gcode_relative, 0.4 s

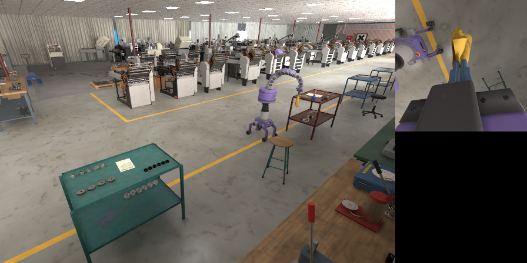R 582 121 229, 0 1 -100, 100 -1 0, 2. Base. Camera 2419 -3593 1256, -72 55 -43, 60 80 0

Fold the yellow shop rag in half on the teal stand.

G91 G1 X0.0 Y0.0 Z0.0 A0.0 B0.0 C0.0 S0.0
M100 (base) -16.7 60.9 2.3
